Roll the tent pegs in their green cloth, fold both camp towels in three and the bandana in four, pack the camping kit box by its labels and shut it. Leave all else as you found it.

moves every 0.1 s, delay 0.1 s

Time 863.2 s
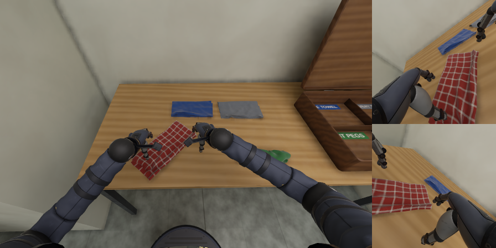C550 R510646347488599511484488598088t515495624i524598625m506598626r490540566l479539559e588616277 L456646341509599510497510401088t515505624i523401626m506401625r490460566l479461560e401622252 E500550

R485502494498513503500e478510501 L498501522498516496500
R485502494498513503500 L499501522498516496500
R484502494498513503500 L499502522498517496500
R484501494498514503500 L499501522498517496500
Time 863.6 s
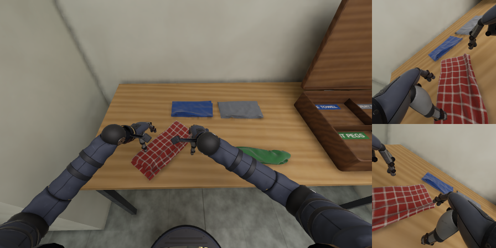C550 R503646345485598510505490599088t515495624i524598625m506598626r490540566l479539559e578621276 L456647351516599503473507404088t515505624i523401626m506401625r490460566l479461560e396616261 E500550

R484502494498514503500 L499502521498516496500
R483504498499513504500 L502505516498516497500
R482507501500513504500 L505507512497516497500
R481508502500514504500 L507508510497516497500
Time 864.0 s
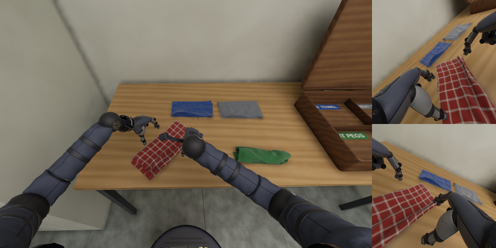C550 R495648344482598512526493596088t515495624i524598625m506598626r490540566l479539559e566624275 L457649358520598494450505413088t515505624i523401626m506401625r490460566l479461560e396611271 E500550

R480509502501514503500 L507508510497515497500
R481509502501514503500e472502500 L506509510497515498500
R481508502501514504500 L506508510497515498500
R481508503501514504500 L506508510497516498500
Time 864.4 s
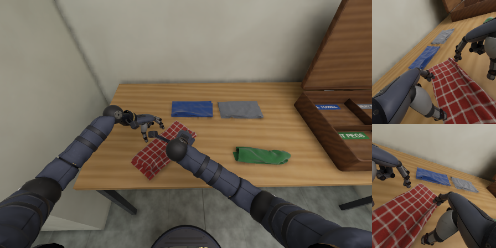C550 R487652345479596517547494588088t515495624i524598625m506598626r490540566l479539559e554626274 L460652362522596485432504427088t515505624i523401626m506401625r490460566l479461560e402609280 E500550

R481509503501513504500e476497503 L507509509498515497500
R487512503500508502500e489494510 L507512504499509498500
R493514504e499494511 L505514498
R498509502500500500500e502496506 L503509497
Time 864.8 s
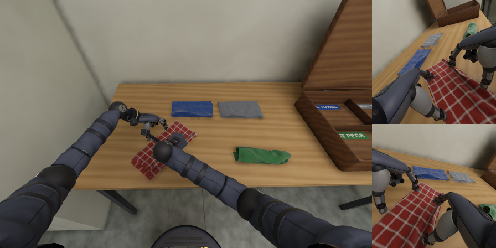C550 R481657346478596520557496582088t515495624i524598625m506598626r490540566l479539559e547624277 L462657364522595479422504437088t515505624i523401626m506401625r490460566l479461560e408608286 E500550

hold
R500500500
hold
R500502500 L500502500
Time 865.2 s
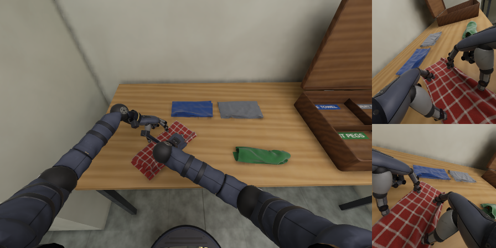C550 R481658347478596520557496582088t515495624i524598625m506598626r490540566l479539559e547623278 L462658364522595480422504437088t515505624i523401626m506401625r490460566l479461560e408609286 E500550

R500511499e504499503 L500512500
R500521499e506497506 L500521500
R501520501e503498503 L500520500
R501513501e501500500 L501514500
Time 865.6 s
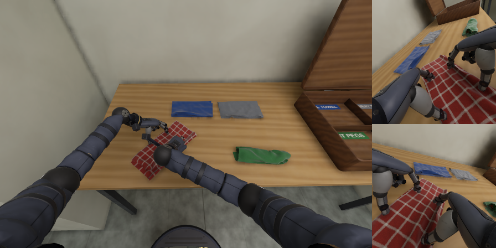C550 R481665347478596520557496582088t515495624i524598625m506598626r490540566l479539559e549623279 L462665364522595480422504437088t515505624i523401626m506401625r490460566l479461560e411610285 E500550

R500506499 L500507499
R500502499
hold
hold
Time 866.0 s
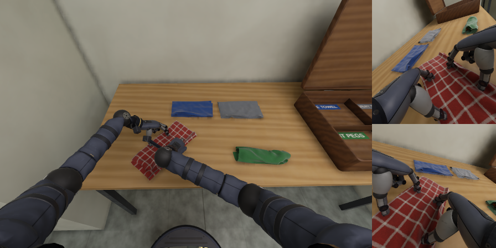C550 R481667347478596520557496582088t515495624i524598625m506598626r490540566l479539559e549623279 L462667364522595480422504437088t515505624i523401626m506401625r490460566l479461560e411610285 E500550

hold
hold
R500501500 L500501500
R500502500 L500502500
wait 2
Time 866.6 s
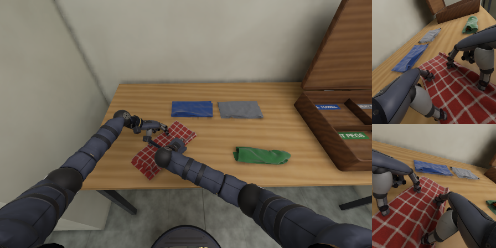C550 R480667347478595520557496582088t515495624i524598625m506598626r490540566l479539559e549623279 L462667364522596480422504437088t515505624i523401626m506401625r490460566l479461560e411611286 E500550

Rt500506500i500495500m500496500 Lt500495500i500503500m500505500
hold
Rt500506500i500496500m500495500 Li500503500m500505500
Rt500502500i500501500m500499500 Lt499495500i500503499m500503500
Rt500508501i500497500m500497500l500500499 Lt499496500
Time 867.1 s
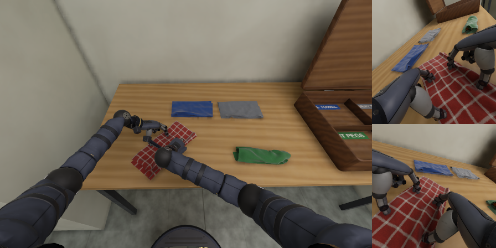C550 R481667347478596520557496582080t515500624i524593626m507594625r490540566l479539559e549623279 L462667364521596480422504437079t516501624i523406626m506407625r490460566l479461560e411610286 E500550

Rt500514501i499494501m500494500r500500497l500500497 Lt499498500i500499500
Rt500517501i499492501m500492500l501500497 Lt499493501i500502501m500504500r500500499l500500499
Rt500515500i500493500m500493500r500500497 Lt499498500i500502500m500501500
Rt499508499r500500497l501501498 Lt499498500i501500500
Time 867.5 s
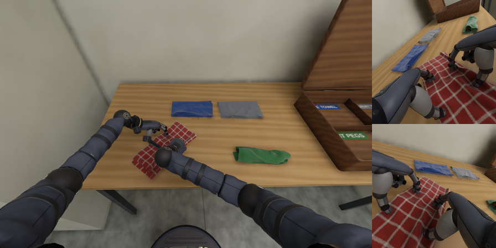C550 R480667347478595520557496582059t516513625i523585626m507587625r490540563l479539557e549623279 L462667364521596480422504437073t516498625i523408626m506410625r490460566l479461559e411610286 E500550

Ri500497499m500497499l501500498 Lt500493500i500501500m500503500
Rt499502499i500496499m500496499r500500497l500500498 Lt499500500i500501500m500499500l500500501
Rm500496500r500501498l500501498 Lr500500501
Rt499501500l500501499
Rt499500500r500501500l500501500 Lt499495500i500504500m500505500
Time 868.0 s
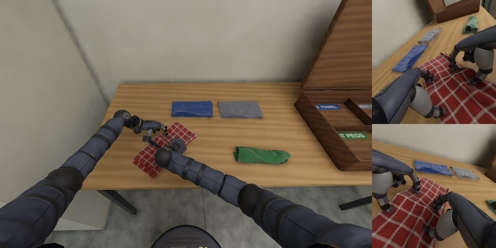C550 R480667347478595520557496582050t516516624i523580625m507582625r490541559l479540553e549623279 L462667364521596480422504437073t516497624i523409626m506409625r490460566l478461560e411610286 E500550

Rt499497500i500501500m499500500r500500502l500500502 Lt499495500m500505500
Rt499495500i500503500m500502500r500500504l500499504 Li500504500m500505500
Rt499494500i500504500r500500504 Lt499498500i501500500m500501500
Rt499494500r500501503l500500503 Lt499492500i500503500m500503500r500500498l501499499
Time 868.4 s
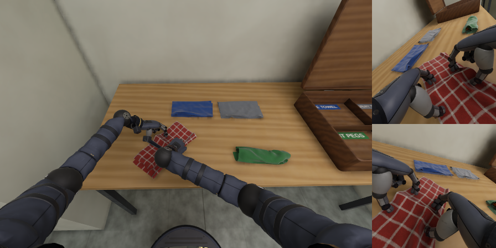C550 R481667347478595520557496582055t516514624i523583625m507583625r490541563l479540557e549623279 L462667364521596480422504437065t516494624i524413626m506414625r490460566l478461560e411610286 E500550

Rt499494500m500502500r500500502l500500502 Lt500487500i500506500m500506499r500500497l501500497
Rt499494501m500501501 Lt500484499i499507500m500508499r500500497l501500497
Rr500499501 Lt500488499i500507500m500507499r500500497l501500497
Rt499495500r500499501l501499501 Li500506499m500506500r500500497l501500497
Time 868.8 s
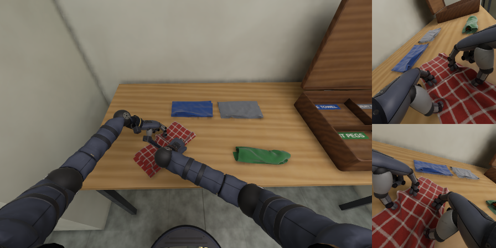C550 R481667347478595520557496582060t516510625i523584625m507585626r490541565l478539559e549623279 L462667364521596480422504437043t516480624i523420626m506422624r490460563l479461557e411610286 E500550

Lt499498500r500500497
Rm499500500 Lt499500500i500503500m500503500r500500497l500500498
Rt499498500 Lm500502500r500499498l500499499
Rt499499500 Lt499501500r500498500
Rt499504500i500494500m500495499 Lt499498500i500502500m500503500r500499501l500499501
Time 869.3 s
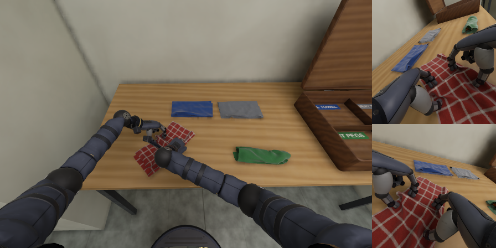C550 R481667347478595520557496582062t515507624i523584625m506585626r490540566l479539560e549623279 L462667364522595480422504437037t516478624i523425625m506426624r490460560l479460554e411611286 E500550

Rt500510500m500495500 Lt500493499i500505499m500505499
Ri500495500m500495500 Lt500488498i500507499m500507499r499499499l500499499
Rt500505500i500497500m500495500 Lt500489498i500506499m500506499r500499498l500499498
Rt500504500 Lt500494499m500504500r500499497
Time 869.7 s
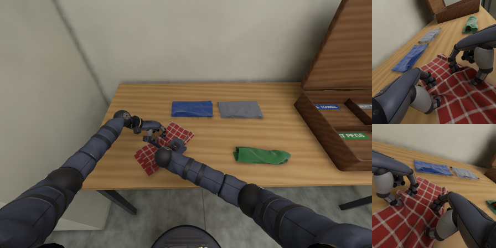C550 R480667347478595520557496582050t516514624i523578625m506579625r490540566l479539560e549623279 L462667364522596480422504437020t516468622i523432624m506433624r490458559l478459553e411611285 E500550

Rm500498500 Lt500500501l500499498
Rt500510499i500496500m500497499r500500498l500501498 Lt500504502i500500501m500501501r500499498l500500499
Rt500515498i500493500m500494499r500500497l500500497 Lr499500500
Rt500514498i500493499m500493499l501500497 Lt500503501r500500502l501501502
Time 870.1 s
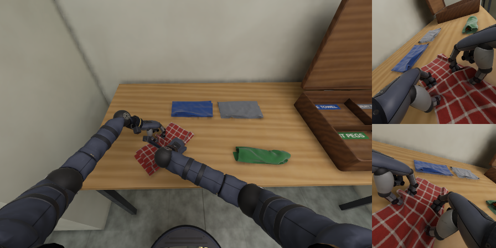C550 R481667347478596520557496582037t516522624i523573625m506575624r490540564l479539558e549623279 L462667364522595480422505437020t516469624i523433625m506434624r490458557l478459552e411611285 E500550

Rt500510498i500493499m500493499r500500497l501500497 Lt500498500i500503500m500502500r500501503
Rt500508498i500494499m500493499r500500497 Lt500495499i500504500m500504500r500500501
Rt500505499r500500497l500500498 L500501500t500496499m500503500r500500499l500500499
Rt500500501m500497501r500500497l500500498 Lt500499500l500500499
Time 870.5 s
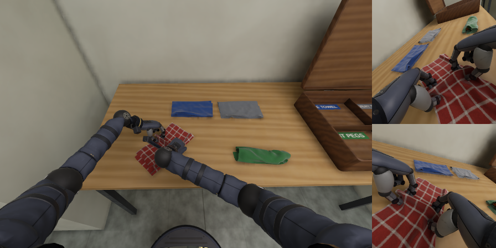C550 R481667347478596520557496582017t516534622i523565624m507567623r491540561l479539555e549623279 L462667364522595480422505437014t516466623i523436625m506437624r490458559l479459553e411611285 E500550

Rt500496502i500500501m500500501l500501498 Lr499500500
Rt500497501i500499501m500499501r499501498 Lt499502501r500500502l500500501
Rt500501500i500497500m499498500l500501499 Ll500501502
Rt500504499i500496499m499496499l500501499 Lt500499500i500501500m500502500r500501503l501501503
Rt500506499i500496499m500495499r500501499l500501499 Lt500494498i500503499m500504499r500500501
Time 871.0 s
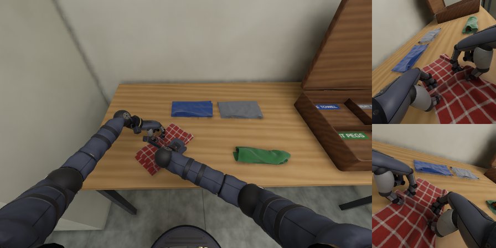C550 R481667347478596520557496582018t516532623i523563624m506566624r490541558l479540553e549623279 L462667364522596480422505437015t515468624i523437625m506437624r490458560l478460554e411611286 E500550

Rt500507498i499496499m500495499l500501499 Lt501489497i499506499m499506499r500500499l500499499
Rt500501500i500499500m500498500r500501499l500501499 Lt501490497i499505499m499506499r500500497l500500498
Rt500498501i500501501m500500501r500502499 Lt501493498i499504499r500500497l500499498
Ri500501501r500501500 Lt500495499i500503499m500504499r500499497l500499498
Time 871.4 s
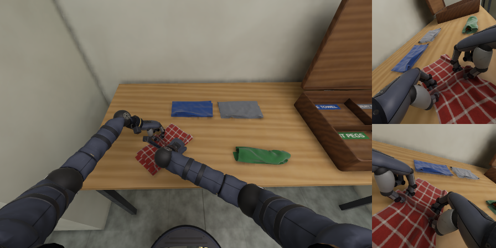C550 R480667347478596520557496582009t516537622i523559624m506561623r490542557l478542551e549623279 L462667364522595480422505437002t516459622i523442624m506442624r490459559l479460554e411611285 E500550

Rt500500501i500499500m500499500l501500501 Li500503499l500499498
Rt500503500i500497500m500498500 Lt500495498i500503499m500505498r500499498l500499498
Rt500505499i500496500m500497500r500501499l500500499 Lt500494498i500504499
Rt500501500i500499500m500498500l500500499
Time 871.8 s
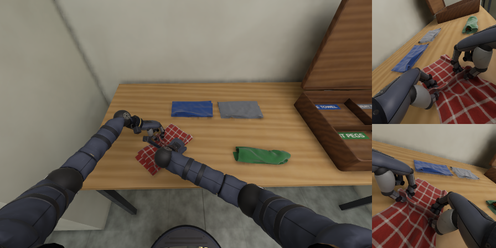C550 R481667347478596520557496582006t516538622i523557625m507560624r490543557l478542551e549623279 L462667364522596480422505437001t516458622i523443624m506443624r490458556l478458551e411611285 E500550

Rt500502500i500498500m500498500 Lr499499499
Rt500503500m499497500
Rt500505498i500497499m499496499 L500500500
R500497500t500507498i499496499m499495499 L500497500
R500493501t501508497i499495498m500495498 L500492500
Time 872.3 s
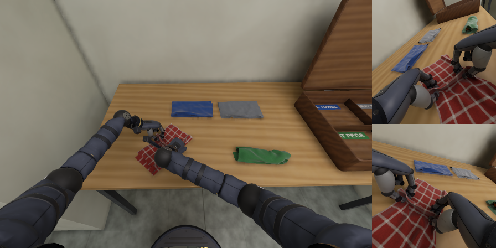C550 R481667347478596520557496582001t516540622i523556624m506557624r490543556l478542551e549623279 L462667364522595480422504437000t516458622i524443624m506443624r489457556l478458551e411611285 E500550

R500487501t500505498i499496499m500497499 L501487500m500505499
R499482500t500501500i500498500m500499500 L501482500i499504499
R499478500t500499500i500499500 L501478499
R499476500r500499501l500499501 L500476499t500493498i499504499m499505498
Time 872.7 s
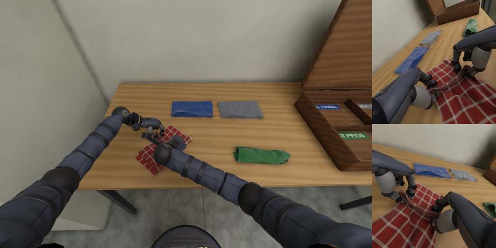C550 R480659347478595520557496582001t516540623i523555625m506556624r490543556l478542551e549622280 L463659363522596480422504437000t516459622i523444624m507444624r489457556l478458551e409609285 E500550

R500484500t500501500i500499500 L500483500
R500494500 Li499504499
Rl501500501 Lt501492497i499505499m500505498
Rr500500501
Ri500498499m500499500 Lm500506498
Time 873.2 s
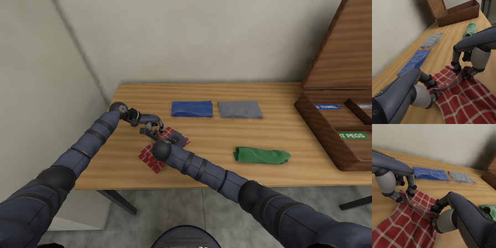C550 R480655347478596520557496582001t516539623i523555625m506556624r490542558l479541552e548622280 L463655363522595480422504437000t516459623i523444625m506444625r489457556l478458551e407608285 E500550

Lt501491497
R500496500 L500495500
R500487500e501497506 L500487500i500505498
R500480500e501495507 L500480500e492492503
R501478500e500495506 L500478500
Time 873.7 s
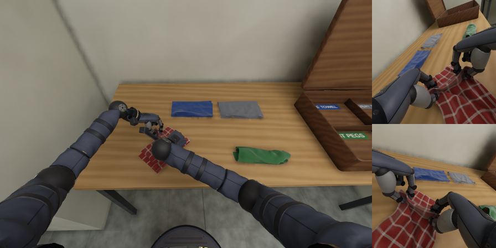C550 R480651347478595520557496582001t515539623i523554624m506556624r490542558l479541553e549620282 L463651363522595480422504437000t516459623i523444625m506445625r489457556l478458551e405606286 E500550

R500477500e498495506 L500477500
R500475500e498494509 L500475499
R500472500e501489515 L500472500t500490497
R500471500e502486518 L500472500
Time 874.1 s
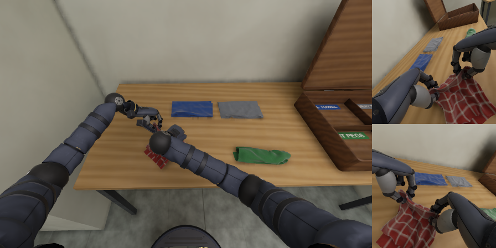C550 R480641347478595520557496582001t515539623i523554624m506556624r490542558l479541553e549617287 L463641363522596480422504437000t516459623i524445625m506445625r489457556l478458551e403603287 E500550

R500474500500499500500e501489514 L500474500m500506497
R501479500500498500500e501493508 L499478498499498500500i499506498m499507497
R501482500500497500500 L499481498499497500500
R501483500500497500500 L499483498500497500500t500490496
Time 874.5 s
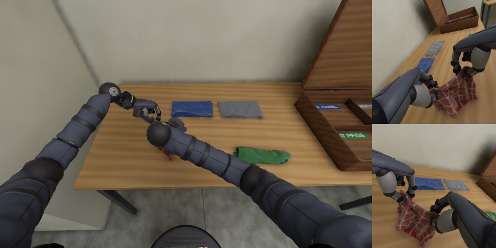C550 R481630347478595520556496583001t515539623i523554624m506556624r490542558l479541553e549613291 L462630363522595480424504436000t516459623i524444625m506444625r489457556l478458551e400600288 E500550

R502485499500495500500 L500486496500495500500
R504491498500492500500 L500491492500492500500
R505496498500490500500 L500496489500490500500
R505497497500489500500 L500497488500489500500t501489496
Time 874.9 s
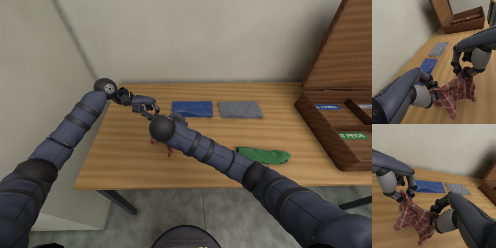C550 R482625346476595518547495588001t515539623i523554624m506556624r490542558l479541553e553613292 L462625361524596482430504429000t516459623i524445625m505445625r489457556l478458551e397600285 E500550

R505497497500489500500 L500497488500489500500
R505498497500489500500 L500498488500489500500
R504498497500489500500 L500497489500489500500
R505497497500489500500e517497502 L500497489500490500500
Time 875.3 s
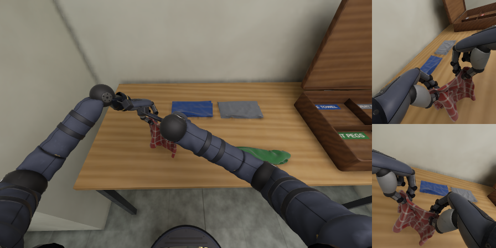C550 R484624345474596514532495595001t516539623i523554624m506556624r490542558l479541553e560613292 L462624356526596487443504418000t516459623i524445625m505445625r489457556l478458551e393602279 E500550

R505497497500490500500e517497501 L500498488500490500500
R504499496500490500500e515498499 L501500487500490500500
R504501495500490500500 L502501486500490500500
R504501495499490501500 L502501486500490500500
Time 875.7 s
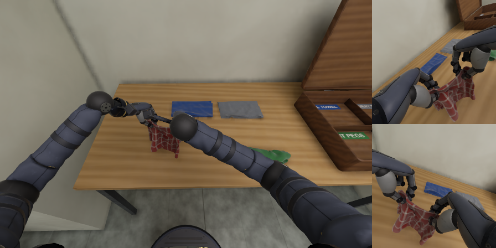C550 R485623343472596509516495599001t516539623i523554624m506556624r490542558l479541553e567612292 L463623350528596491457504410000t516459623i524445625m505445625r489457556l478458551e390604273 E500550

R503501495499490501500e510504494 L502501487500490500500
R503501495500490500500e510504494 L501501487500490500500
R503501496500490500500 L501501486499490500500
R504501496500490500500 L502501486499490500500
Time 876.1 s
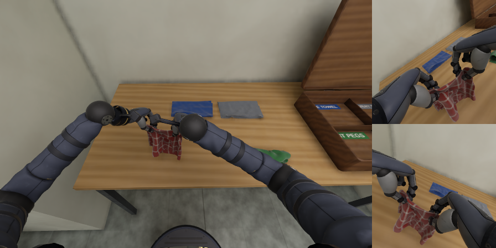C550 R487624341471595504501496600001t516539623i523554624m506556624r490542558l479541553e572612290 L463623345529595496471505404000t516459623i524445625m505445625r489457556l478458551e389606268 E500550

R504501495500490500500 L502501487500491500500
R504501495500490500500 L502501486500491500500
R502501497500492500500 L502501489500492500500
R501500499 L501501494
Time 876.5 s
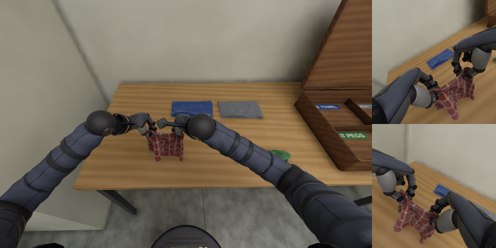C550 R488624339471596500486496599001t516539623i523554624m506556624r490542558l479541553e577612289 L464624339530595500486504401000t516459623i524445625m505445625r489457556l478458551e389609265 E500550

hold
hold
hold
hold
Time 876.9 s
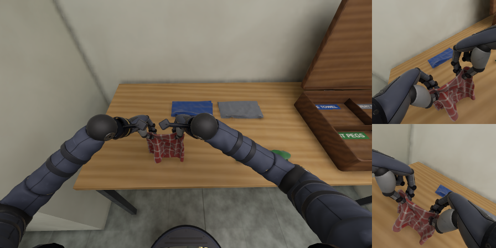C550 R488624339471596499484496599001t516539623i523554624m506556624r490542558l479541553e577611289 L464624338530595500487504401000t516459623i524445625m505445625r489457556l478458551e389609264 E500550

hold
hold
hold
L500500500500499500500
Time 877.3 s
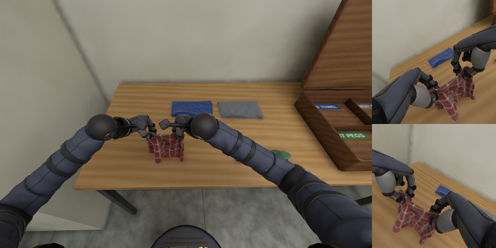C550 R488624339471596499485496599001t516539623i523554624m506556624r490542558l479541553e577611289 L464624338530595500487504401000t516459623i524445625m505445625r489457556l478458551e389609264 E500550

hold
hold
hold
hold
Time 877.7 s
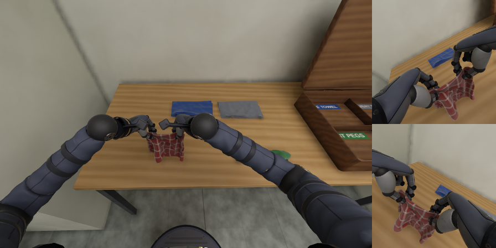C550 R488624339471596499485496599001t516539623i523554624m506556624r490542558l479541553e577611289 L464624338530595501488504401000t516459623i524445625m505445625r489457556l478458551e389609264 E500550

hold
hold
hold
hold
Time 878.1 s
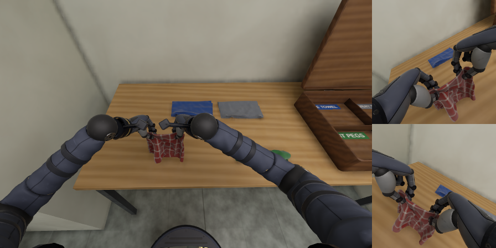C550 R488624339471596499485496599001t516539623i523554624m506556624r490542558l479541553e577611289 L464624338530595500488504401000t516459623i524445625m505445625r489457556l478458551e389609264 E500550

hold
hold
hold
hold
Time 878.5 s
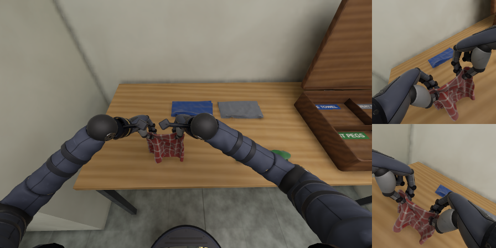C550 R488624339471596499485496599001t516539623i523554624m506556624r490542558l479541553e577611289 L464624338530595500488504401000t516459623i524445625m505445625r489457556l478458551e389609264 E500550

hold
hold
hold
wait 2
R503506499499500500500 L502506500499500500500
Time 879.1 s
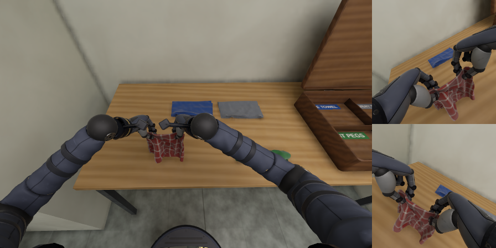C550 R488624339471596499485496599001t516539623i523554624m506556624r490542558l479541553e577611289 L464624338530595500488504401000t516459623i524445625m505445625r489457556l478458551e389609264 E500550

R505513499498500500500 L505513499498500500500
R506516499497500500500 L506516499497500500500
R506515500497500500500 L506515501497500500500
R505515506497500500500 L504515506497500500500
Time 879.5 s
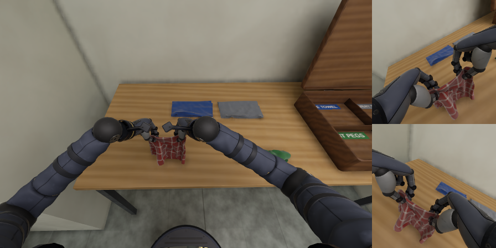C550 R491630339471596496485500599001t516539623i523554624m506556624r490542558l479541553e579613287 L466631338530595497488500401000t516459623i524445625m505445625r489457556l478458551e392611264 E500550

R503515512496499500500 L502515511497500500500
R502515515496500500500 L501514515496500500500
R501515515496500500500 L501515515496500500500
R502515514496500500500 L502515514496500500500
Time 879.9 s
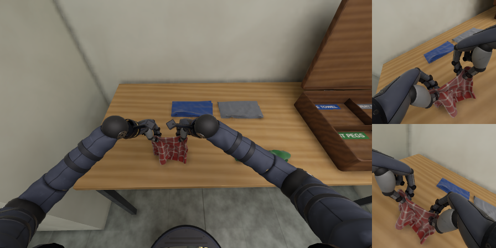C550 R492637344471595490484506599001t516539623i523554624m506556624r490542558l479541553e579613287 L467637343530595491488494401000t516459623i524445625m505445625r489457556l478458551e395612268 E500550

R502515514497500500500 L502514514497500500500
R501514515497500501500 L502514515497500500500
R502514516496500500500 L500515516496500500500
R502515517495500500500 L500515517495500500500
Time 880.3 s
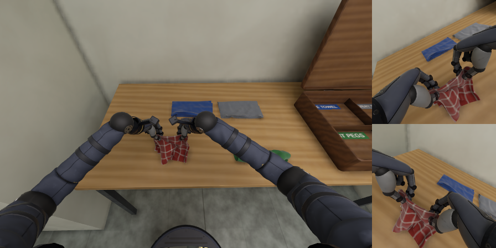C550 R492644351471594484484512598001t516539623i523554624m506556624r490542558l479541553e576612289 L468644350530594485488488401000t516459623i524445625m505445625r489457556l478458551e400613272 E500550

R501515517496500500500 L501515517496500500500
R501515516496501500500t500503500 L501515516496500500500
R501514516496501500500t500502500e492494509 L500514516496500500500
R501513516496500500500 L500513516496500500500
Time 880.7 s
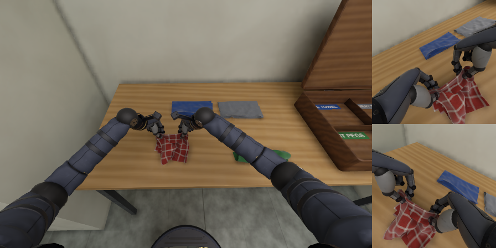C550 R493650358470593477484519597001t516539623i523555624m506556624r490542558l479541553e572610292 L468650357530593478487481403000t516459623i524445625m505445625r489457556l478458551e405613278 E500550

R501512516496500500500t500503499i500498500m500498500 L501512516496500500500
R501512516496500500500t500505498i499497499m500497499r499500499l500500499 L501511516496499500500
R501511515496500500500t500503499i499498500m500498500 L500511516496499500500
R501511515496500500500 L500511515496500500500
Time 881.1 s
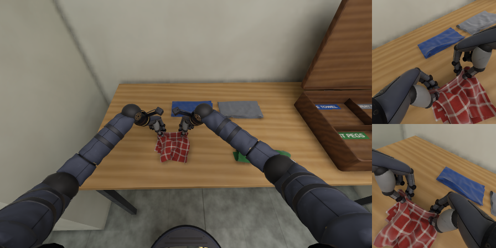C550 R493656364471591471484525595001t516539623i523555625m506555625r490542557l478541552e567608296 L468656364531591472488475404000t516459623i524445625m505445625r489457556l478458551e411611284 E500550

R501511516495500500500i500497499l500500501 L500511515495500501500
R500511518495500500500m500498499 L500511518495500501500
R500511520495500499500t500505499 L500511520495500500500
R500511521495501499500l501500500 L500511521495500500500
